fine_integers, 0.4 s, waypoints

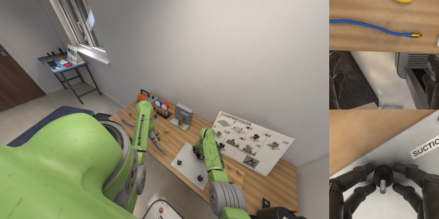R 535 71 19, 0 0 -100, -51 -86 0, 27, tips 19 -21 147, 18 21 146, -18 21 146, -18 -21 147. L 361 389 180, 0 0 -100, -1 -100 0, 126, tips 18 74 147, 18 -74 147, -18 -74 147, -18 74 147. Base. Camera 98 52 825, 57 44 -69, 61 -79 0
53538,7127,1868,30288,-8252,16,2653,1877,-2114,14676,1842,2138,14641,-1842,2105,14626,-1842,-2140,14656,36071,38903,18042,-31399,139,-17,12610,1842,7401,14657,1842,-7410,14652,-1842,-7410,14652,-1842,7409,14653,0,0,0

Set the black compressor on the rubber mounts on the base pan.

52876,4958,8094,30068,-8988,34,6668,1877,-4398,14682,1842,4323,14650,-1842,4339,14639,-1842,-4347,14663,39635,36586,17408,-30213,4716,-827,12610,1842,7401,14656,1842,-7409,14653,-1842,-7409,14653,-1842,7409,14653,-6,5,1
